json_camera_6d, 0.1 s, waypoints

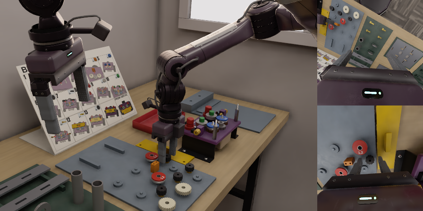R 27 152 998, -3 93 38, 57 -29 77, 48. L -163 8 596, 8 88 46, -23 47 -86, 110. Base. Camera 541, 3 -93 -38
{"right": {"position": [0.027, 0.152, 0.998], "rotation": [-0.822, -0.241, 0.516, 0.569, -0.293, 0.769], "gripper": 0.048}, "left": {"position": [-0.163, 0.008, 0.596], "rotation": [0.970, 0.038, -0.238, -0.228, 0.465, -0.855], "gripper": 0.110}, "base": [0.000, 0.000, 0.000]}

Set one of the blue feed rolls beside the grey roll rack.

{"right": {"position": [0.026, 0.152, 0.998], "rotation": [-0.830, -0.236, 0.505, 0.556, -0.293, 0.778], "gripper": 0.050}, "left": {"position": [-0.163, 0.008, 0.596], "rotation": [0.971, 0.039, -0.238, -0.228, 0.464, -0.856], "gripper": 0.110}, "base": [0.000, 0.000, 0.000]}
